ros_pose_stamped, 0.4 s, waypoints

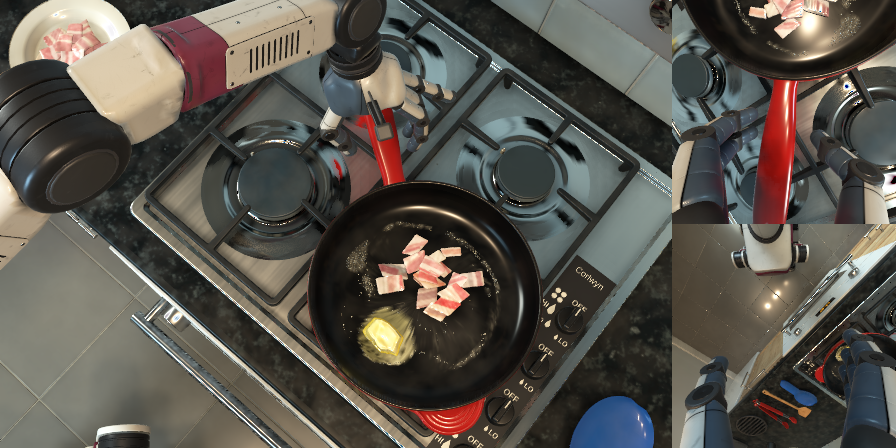R 456 66 318, 0 0 -100, 0 100 0, 126, tips 0 -75 145, 23 74 147, 0 74 147, -23 74 147. L 638 540 87, 20 -22 -95, -97 -16 -16, 60, tips 0 40 145, 23 -38 147, 0 -38 147, -23 -100 131. Camera 552 149 978, 2 30 -95, 100 -8 0
right_pose: {position: {x: 0.4565, y: 0.0657, z: 0.3177}, orientation: {x: 0.000, y: -1.000, z: 0.000, w: 0.000}}
right_gripper: {position: 0.1261}
right_thumb: {thumb_x: 0.0000, thumb_y: -0.0753, thumb_z: 0.1451}
right_index: {index_x: 0.0230, index_y: 0.0736, index_z: 0.1467}
right_middle: {middle_x: 0.0000, middle_y: 0.0736, middle_z: 0.1467}
right_ring: {ring_x: -0.0230, ring_y: 0.0736, ring_z: 0.1467}
left_pose: {position: {x: 0.6379, y: 0.5404, z: 0.0872}, orientation: {x: 0.748, y: -0.647, z: 0.149, w: 0.019}}
left_gripper: {position: 0.0600}
left_thumb: {thumb_x: 0.0000, thumb_y: 0.0400, thumb_z: 0.1451}
left_index: {index_x: 0.0230, index_y: -0.0377, index_z: 0.1467}
left_middle: {middle_x: 0.0000, middle_y: -0.0378, middle_z: 0.1467}
left_ring: {ring_x: -0.0230, ring_y: -0.1004, ring_z: 0.1312}

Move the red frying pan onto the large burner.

right_pose: {position: {x: 0.4555, y: 0.0655, z: 0.3182}, orientation: {x: 0.000, y: -1.000, z: 0.000, w: 0.000}}
left_pose: {position: {x: 0.5790, y: 0.5112, z: 0.0764}, orientation: {x: 0.814, y: -0.545, z: 0.172, w: 0.104}}
left_thumb: {thumb_x: 0.0000, thumb_y: 0.0392, thumb_z: 0.1451}
left_index: {index_x: 0.0230, index_y: -0.0363, index_z: 0.1468}
left_middle: {middle_x: 0.0000, middle_y: -0.0381, middle_z: 0.1467}
left_ring: {ring_x: -0.0230, ring_y: -0.1025, ring_z: 0.1291}
